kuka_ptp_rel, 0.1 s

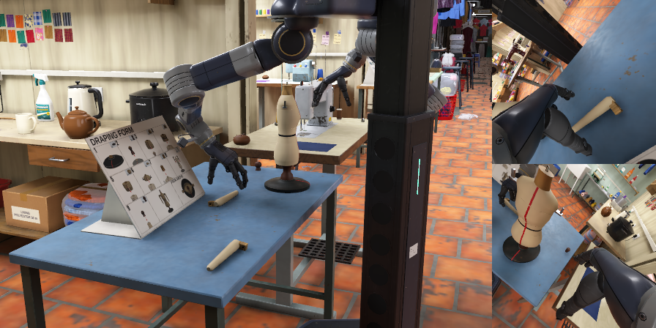R joints 106 49 -69 124 78 -93 -24, 330 -331 276, 0 0 -100, 86 50 0, 96, tips 15 -12 123, 21 106 124, 4 106 125, -13 106 122, -28 105 102. L joints 37 68 -110 67 -68 80 41, 399 151 61, 6 -19 -98, 94 33 0, 96, tips 15 12 123, 23 -104 125, 7 -106 126, -10 -40 68, -21 -39 62. Torso joints 603. Base. Camera -770 1260 520, 68 -70 -24, -72 -70 -1

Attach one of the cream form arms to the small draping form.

L: PTP_REL {A1 -0.05, A2 -0.19, A3 -0.08, A4 -0.20, A5 -0.08, A6 -0.11, A7 -0.15}
L: SET_thumb({thumb_x 0.0, thumb_y -6.7, thumb_z 0.8})
L: SET_index({index_x -0.1, index_y 4.4, index_z 0.5})
L: SET_middle({middle_x -0.2, middle_y 3.8, middle_z -0.5})
